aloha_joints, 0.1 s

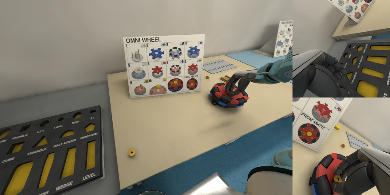R joints 51 135 -51 134 74 -40 67, 364 -518 89, 2 -2 -100, 82 -57 3, 13, tips 15 34 124, 24 62 124, 6 61 125. L joints -28 79 83 130 111 -88 1, 363 361 173, 0 0 -100, -82 58 0, 31, tips 15 -24 125, 24 -70 126, 6 -70 125. Torso joints 178. Base. Head -23 44. Camera 202 -31 383, 66 -27 -70, -38 -92 0
[-0.491, 1.373, 1.446, 2.269, 1.931, -1.540, 0.011, 0.33, 0.015, -0.024, 0.125, 0.024, -0.070, 0.126, 0.006, -0.070, 0.125, 0.889, 2.349, -0.886, 2.335, 1.290, -0.696, 1.166, 0.13, 0.015, 0.034, 0.124, 0.024, 0.062, 0.124, 0.006, 0.061, 0.125, 0.178, 0.000, 0.000, 0.000, -0.394, 0.773]

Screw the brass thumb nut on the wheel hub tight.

[-0.491, 1.375, 1.445, 2.269, 1.931, -1.539, 0.012, 0.33, 0.015, -0.024, 0.125, 0.024, -0.070, 0.126, 0.006, -0.069, 0.125, 0.760, 2.261, -0.687, 2.364, 1.215, -1.074, 1.683, 0.00, 0.016, 0.044, 0.120, 0.023, 0.058, 0.123, 0.006, 0.056, 0.122, 0.178, 0.000, 0.000, 0.000, -0.391, 0.773]
